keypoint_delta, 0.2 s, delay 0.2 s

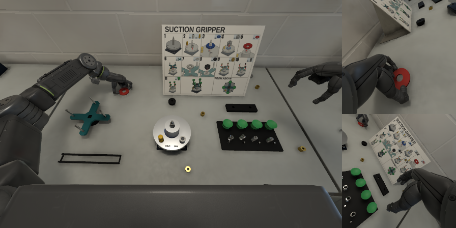R 401 280 259, 0 100 0, -42 0 91, 62, tips 13 2 105, 20 76 105, 5 76 105, -8 34 56, -18 33 50. L -249 498 460, 9 98 -19, -87 -1 -50, 30, tips 13 -10 92, 13 -68 92, 5 -36 60, -9 -34 54, -18 -33 48. Base. Head 0 57. Camera 500, 0 84 54, 100 0 0

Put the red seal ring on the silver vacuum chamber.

R500500500502500495498500503t500500500i500500500l500500500 L515466485510500509485499492t500494499i500507498m500500497r500500497l500500497 B500500500
